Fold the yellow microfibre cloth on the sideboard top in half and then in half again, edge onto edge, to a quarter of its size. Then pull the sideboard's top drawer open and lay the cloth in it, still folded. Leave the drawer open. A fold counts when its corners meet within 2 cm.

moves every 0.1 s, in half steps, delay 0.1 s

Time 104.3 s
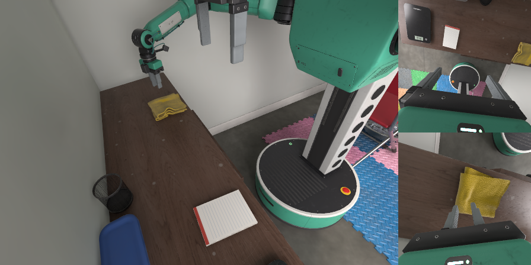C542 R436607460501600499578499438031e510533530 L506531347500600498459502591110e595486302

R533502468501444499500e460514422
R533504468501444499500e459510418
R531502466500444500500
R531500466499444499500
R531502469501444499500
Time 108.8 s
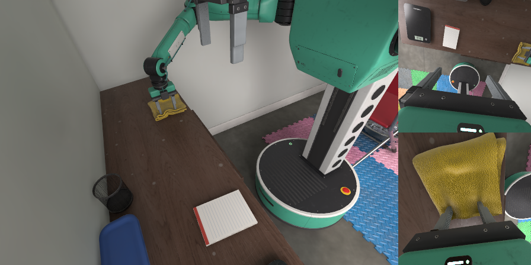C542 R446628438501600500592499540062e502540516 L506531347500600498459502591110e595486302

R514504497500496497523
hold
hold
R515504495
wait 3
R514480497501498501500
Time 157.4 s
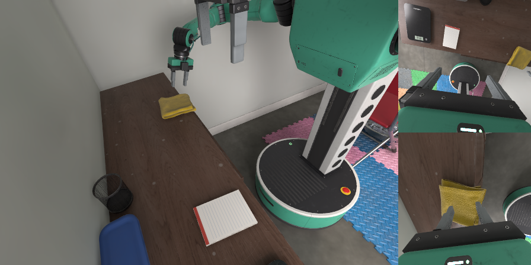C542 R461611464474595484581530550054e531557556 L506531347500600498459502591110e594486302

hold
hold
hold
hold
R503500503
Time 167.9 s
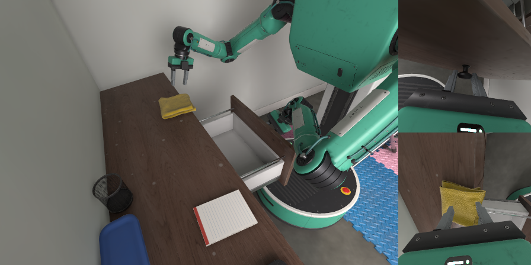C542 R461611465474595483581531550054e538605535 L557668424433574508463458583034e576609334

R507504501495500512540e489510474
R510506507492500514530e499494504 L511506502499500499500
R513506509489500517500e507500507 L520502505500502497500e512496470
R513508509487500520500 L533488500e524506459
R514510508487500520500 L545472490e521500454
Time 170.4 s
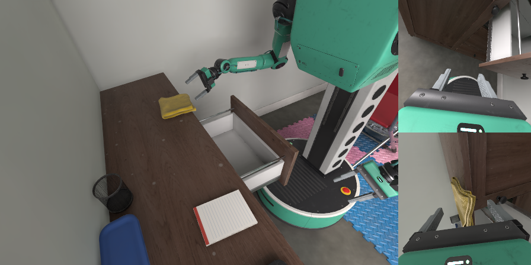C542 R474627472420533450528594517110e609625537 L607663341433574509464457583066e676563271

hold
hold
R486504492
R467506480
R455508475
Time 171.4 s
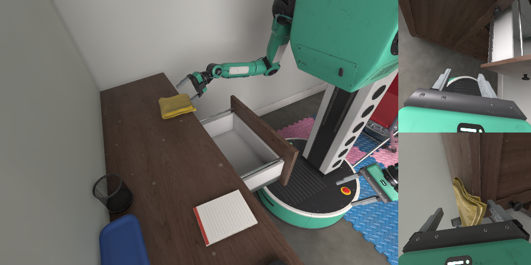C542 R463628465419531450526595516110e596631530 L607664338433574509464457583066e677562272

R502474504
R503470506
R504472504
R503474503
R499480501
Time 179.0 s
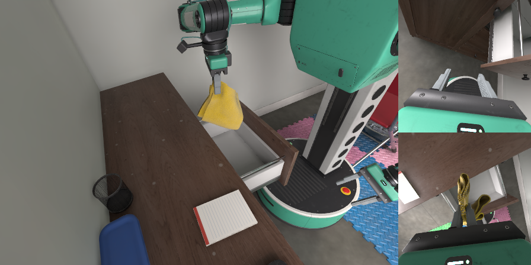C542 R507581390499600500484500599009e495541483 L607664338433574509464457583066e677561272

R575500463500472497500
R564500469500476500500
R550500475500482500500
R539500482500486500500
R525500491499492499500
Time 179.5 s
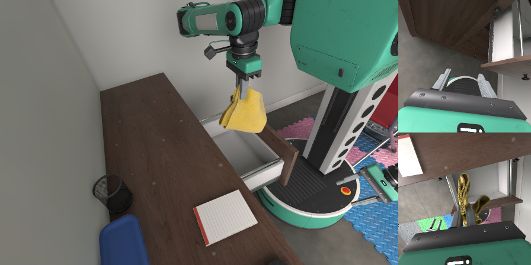C542 R524581380500600500463499593009e496540468 L608664338433574509464457583066e677562272

hold
hold
R504498501500498500500
hold
hold
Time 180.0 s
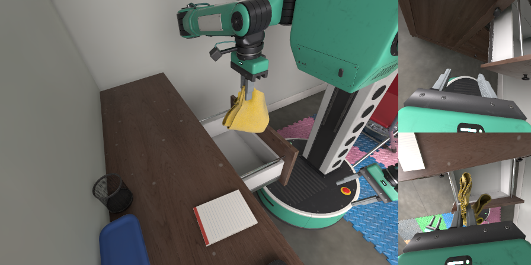C542 R526581379500600500461500592009e496540466 L607664338433574509464457583066e677562272

R504500501
hold
hold
hold
hold
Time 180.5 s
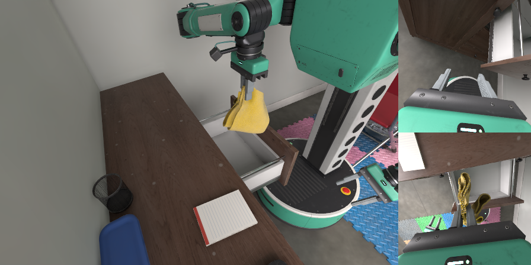C542 R526581379500600500460500592009e496540466 L607664338433574509464457583066e677562272

hold
hold
hold
hold
hold
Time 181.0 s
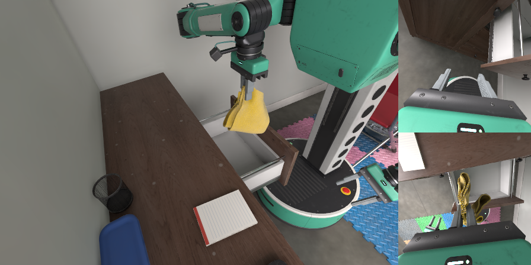C542 R526581379500600500460500592009e496540466 L607664338433574509464457583066e677562272

hold
hold
hold
hold
hold
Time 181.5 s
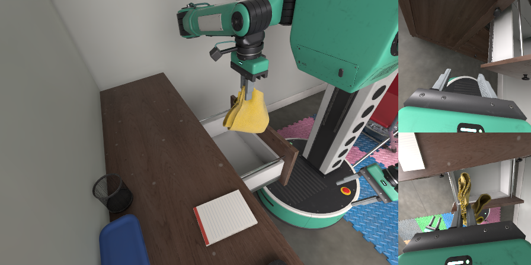C542 R526581379500600500460500592009e496540466 L607664338433574509464457583066e677562272

hold
hold
hold
hold
hold
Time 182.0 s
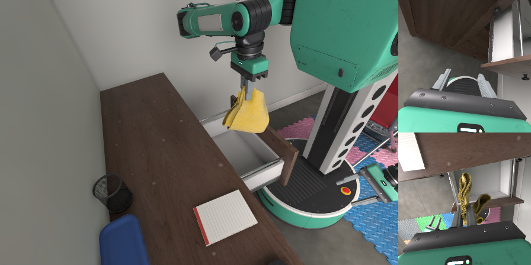C542 R526581379500600500460500592009e496540466 L607664338433574509464457583066e677562272

hold
hold
hold
hold
hold
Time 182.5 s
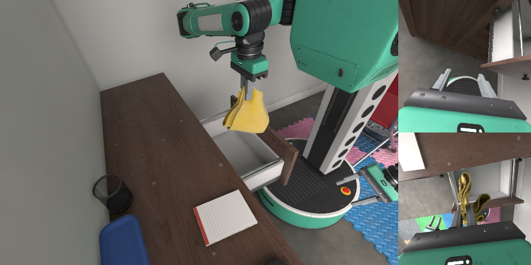C542 R526581379500600500460500592009e496540466 L607664338433574509464457583066e677562272

hold
hold
hold
hold
hold
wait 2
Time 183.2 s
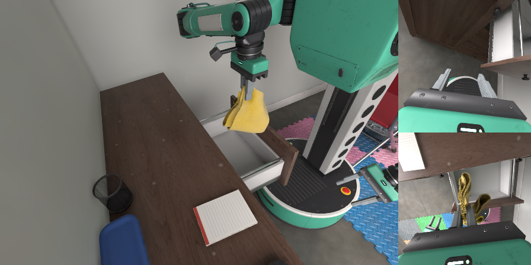C542 R526581379500600500460500592009e496540466 L607664338433574509464457583066e677562272

hold
R507518498500494500500
R511540497499490501500
R515562495497488503500
R517572494497486503500
R518578495497484503500
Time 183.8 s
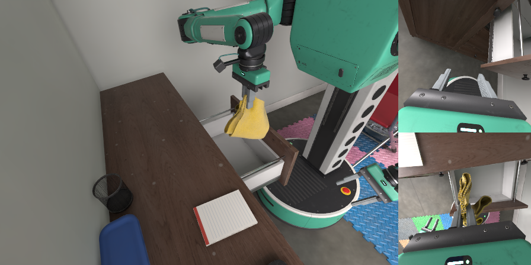C542 R528591378499600499455500589009e496545465 L607664338433574509464457583066e677562272

R518578495497486503500
R517576494495490509500
R512574492491492516500
R511572491487494520500
R510570493484496523500
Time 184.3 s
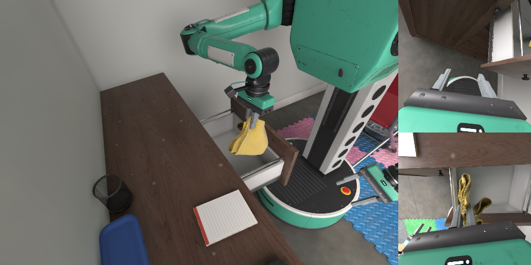C542 R530612376490599494447500585009e497556463 L607664338433574509464457583066e677562272

R507570495484498523500
R507570495485498522500
R504564496487500520500
R504556498489500517500
R503542500491500513500
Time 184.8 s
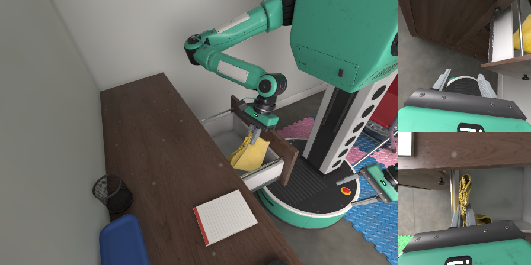C542 R531629374470594481447500585009e499566462 L607664338433574509464457583066e677562272

R504532501493500510500
R504520501
hold
R504502501500498500500
hold
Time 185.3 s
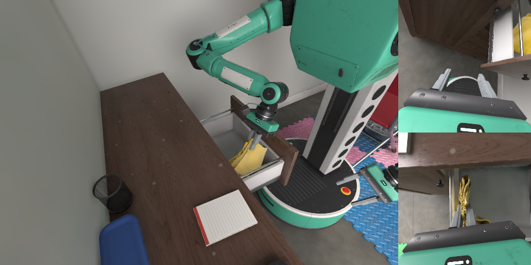C542 R530635374464591478448500585009e500571461 L607664338433574509464457583066e677562272

hold
hold
hold
hold
hold
hold
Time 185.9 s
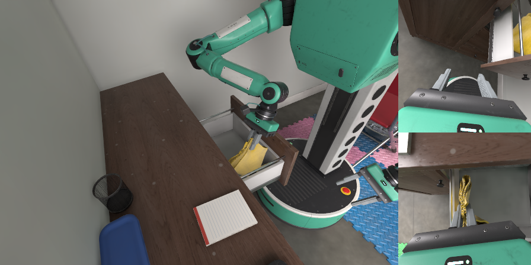C542 R530635374464591477447501585009e500570462 L607664338433574509464457583066e677562272

hold
hold
hold
R504504504
R500520511503500503500
R496538519507502504500
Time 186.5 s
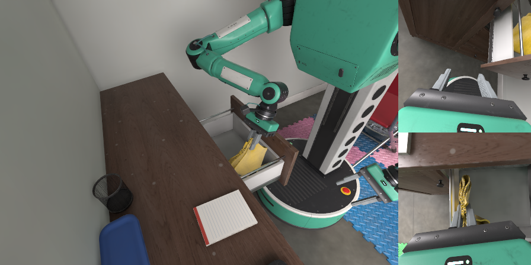C542 R530635374464591478447500585009e500570462 L607664338433574509464457583066e677562272

R488550527511506502500
R483554533513510498500
R480556539514514494500
R477554539514518491500
R477548536511520488500
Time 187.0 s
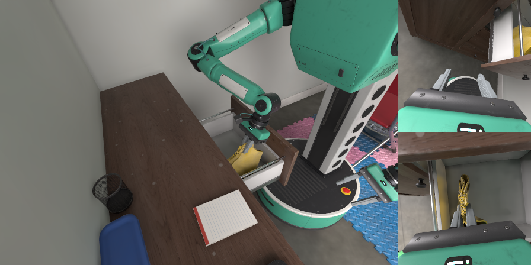C542 R526647381464593488454493589009e501575465 L607664338433574509464457583066e677562272

R482544535511520485500
R481542532511520485500
R481542532511520485500
R481542532508520486500
R482542535505522486500
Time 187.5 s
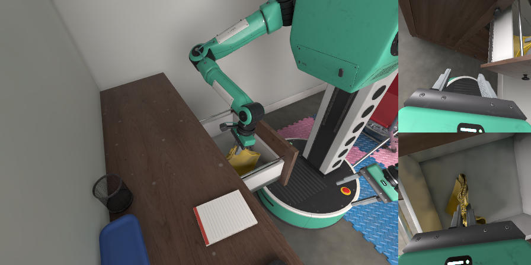C542 R520659390476597503470490595009e502580472 L607664338433574509464457583066e677562272

R483544536504522484500
R480544536504522484500
R479546538504522484500
R479550540504520487500
R480550542501516490500
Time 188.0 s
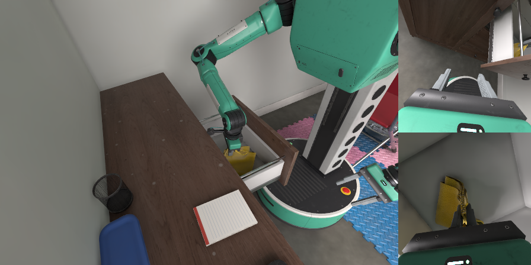C542 R514671400493599509488490599009e503584482 L607664338433574509464457583066e677562272

R482548540501514493500
R484542535501512496500
R490534529501508496500
R495518517
hold
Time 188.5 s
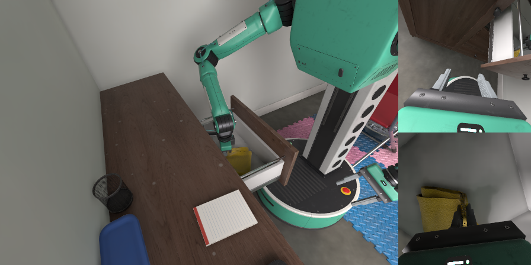C542 R509682408500599510497490599009e506588490 L607664338433574509464457583066e677562272

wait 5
R501502501
hold
hold
hold
R503502503499500501525
R503500503496500502500
R502500507489500500500
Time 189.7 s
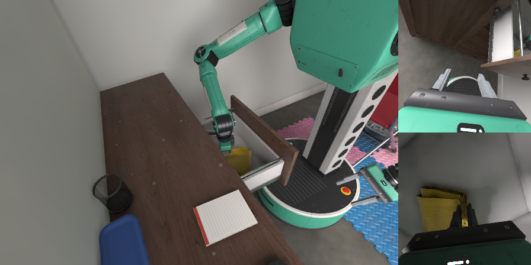C542 R509682408500600509497491600023e506588491 L607664338433574509464457583066e677562272

R502498510480500498500
R503494517473500500500
R502492521470500500500
R503488530469500498500
R501482534472500498500
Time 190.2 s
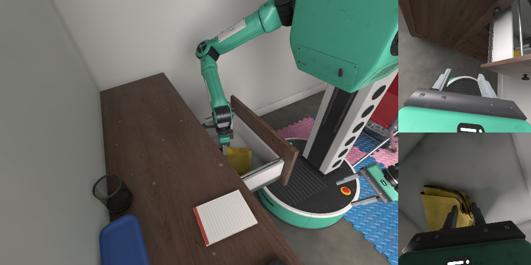C542 R509680411500599488497512599034e508587504 L608664338433574509464457583066e677562272

R503474538479498499500
R503470538490496499500
R503460530503490500500
R502448518513484501500
R501440499521478501500
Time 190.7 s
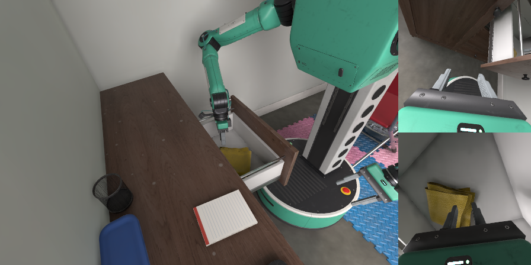C542 R509670420502597477492523597034e512582521 L607664338433574509464457583066e677561272

R498438482524476500500
R497444470527478500500
R497456470526480502500
R501474482516488501500
hold
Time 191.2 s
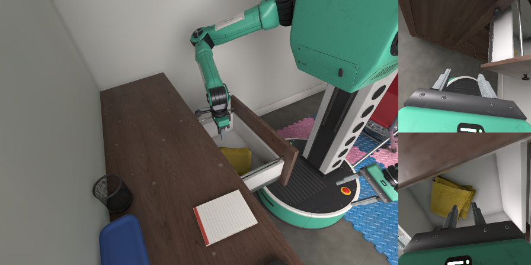C542 R507656414504600496475504597034e504573508 L607664338433574509464457583066e677562272

hold
hold
hold
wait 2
R501504501
hold
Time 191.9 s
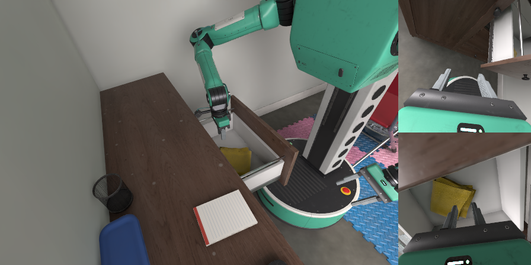C542 R507655414504600499473502596034e503573506 L608664338433574509464457583066e677562272

hold
hold
R503512500500506506540
R500522497499512510540
R497530494499516513540
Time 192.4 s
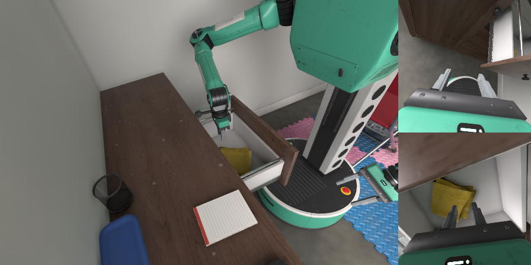C542 R507657413501600498476502597047e503573506 L607664338433574509464457583066e677561272

R494532495498518514528
R496534496498520517500
R494534495498522517500
R493538493498522514500
R488544492498522514500
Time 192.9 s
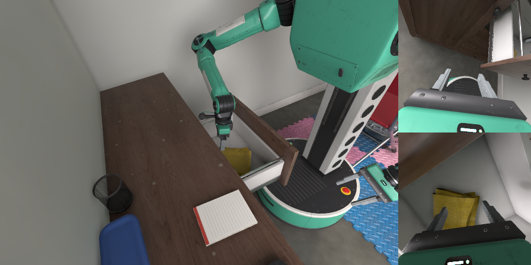C542 R505665411487599498494502600085e504579503 L607664338433574509464457583066e677561272

R484550491501522514500
R484552491502522513500
R486544492500518508500
R490530496499512507500
R496516499
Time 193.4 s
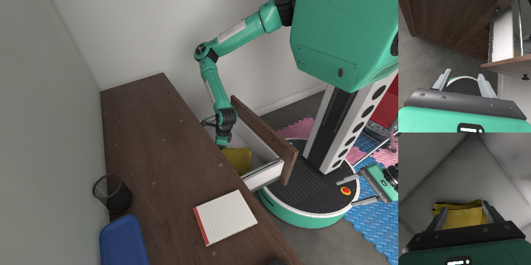C542 R500677408477597501513502599085e506587497 L607664338433574509464457583066e677562272

R501508501501502501500
hold
hold
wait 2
R503500503
hold
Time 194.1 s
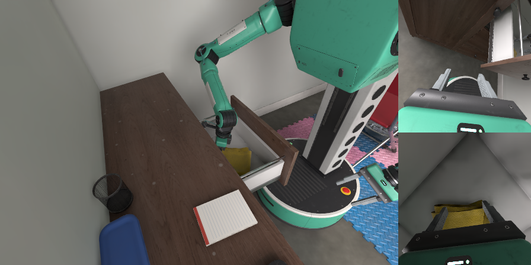C542 R500678408476597502515502599085e507588495 L608664338433574509464457583066e677562272

hold
R502502504
hold
hold
R500512503
R497524503500498500500
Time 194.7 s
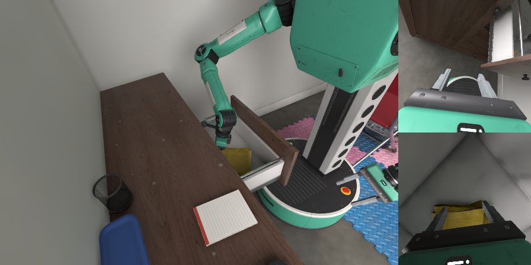C542 R500678408476597502515502599085e506588496 L607664338433574509464457583066e677562272

R497532503
R500534503
R503530503
R503522503
R501512501
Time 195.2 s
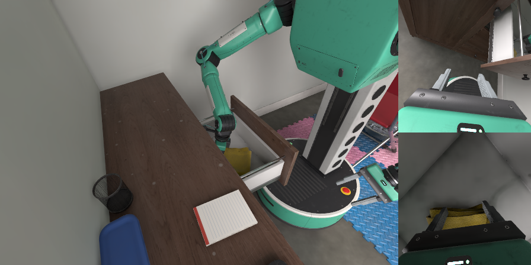C542 R499685408476597502514502599085e508591495 L607664338433574509464457583066e677562272

hold
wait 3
R503504503
R503506503
R503508503
hold
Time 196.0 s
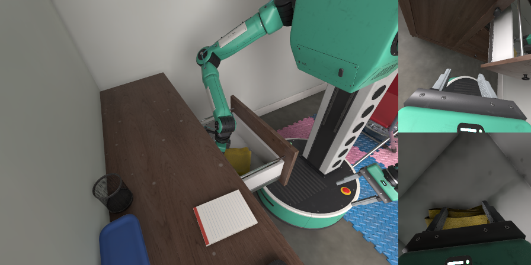C542 R498686408476597501514502599085e508592494 L608664338433574509464457583066e677562272

hold
hold
R503506503
R503508503500500500500
hold
R503508506
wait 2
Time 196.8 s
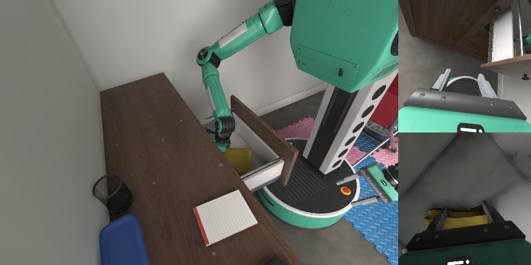C542 R498687408476597500514503599085e508592494 L608664338433574509464457583066e677562272

R503510506
hold
hold
R502510504501500501513
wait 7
R505504507
R505496507
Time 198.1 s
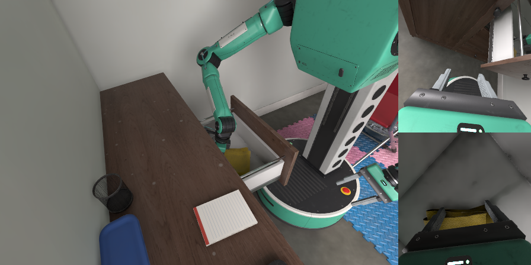C542 R498687408475597501514503599098e508592494 L608664338433574509464457583066e677562272

R503486506
R503472503
R507458501
R513450501501496499500
R523446510501486493500
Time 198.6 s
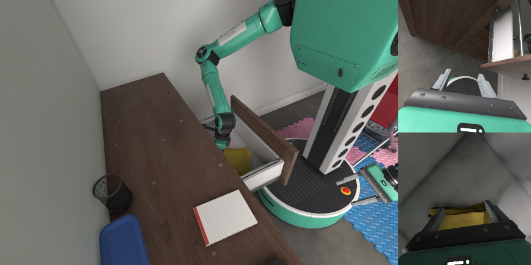C542 R499680408475597501514503599098e507589496 L607664338433574509464457583066e677561272

R532444519501478487500
R533446520502472483500
R530450517504470481500
R526456513506470479500
R522462512506470479500
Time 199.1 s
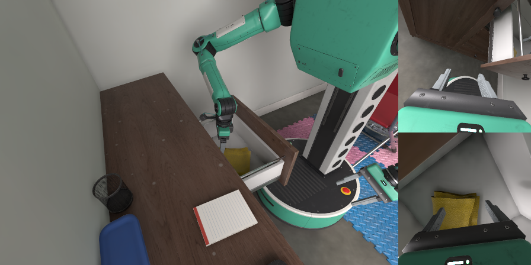C542 R505665411487599498494502600098e504580503 L608664338433574509464457583066e677561272

R517470508506476481500
R513480507505484486500
R507492504
R504500504
R504504504500498500500
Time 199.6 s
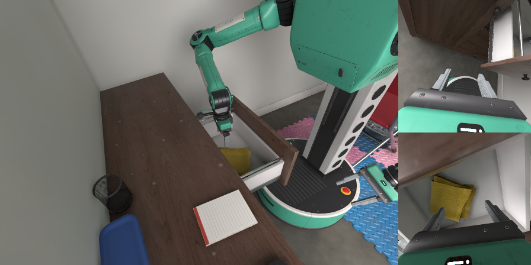C542 R509658412502600500477500597098e503574504 L607664338433574509464457583066e677561272

hold
hold
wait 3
R501504501
hold
hold
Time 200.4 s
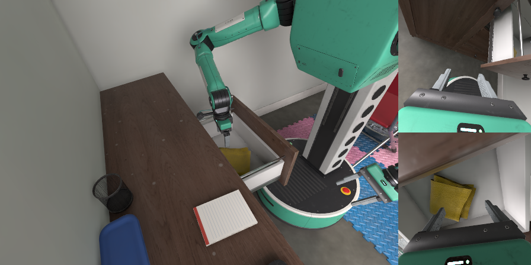C542 R509658412502600500476500597098e503575504 L607664338433574509464457583066e677561272

hold
R520508499504506493460
R535516494504512484460
R546520488503516479460
R552522485505520477460
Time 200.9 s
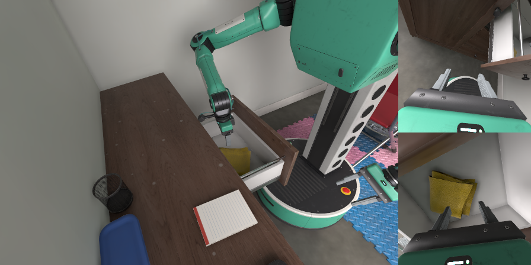C542 R513660411510600501482501598059e503576502 L607664338433574509464457583066e677561272

R557526485505522474466
R559530486503522476500
R562536486502522477500
R563542485501524479500
R559550486499524480500
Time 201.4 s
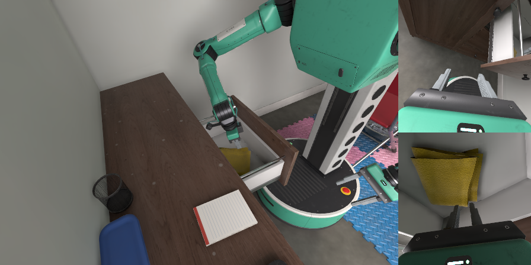C542 R528667406532595500502500600024e506585498 L607664338433574509464457583066e677561272

R551554490498520485500
R532554495498512490500
R516550501
R506544503
R503536503
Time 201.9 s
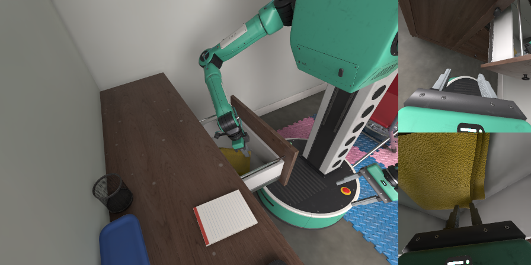C542 R537680404541591494515500599024e511595497 L608664338433574509464457583066e677561272

R503522503
hold
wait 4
R502506504
hold
hold
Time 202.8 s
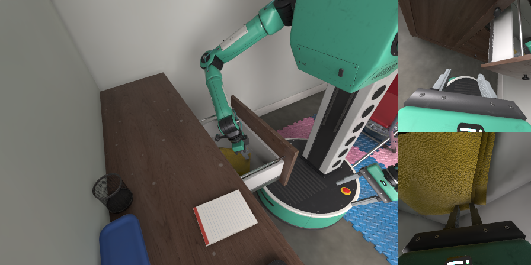C542 R537684404541591494515500599024e512597496 L608664338433574509464457583066e677562272

hold
R501504501501500501490
R501504501501500501490
R502506504500498500490
R502506504500498500493
R502504504501500501494
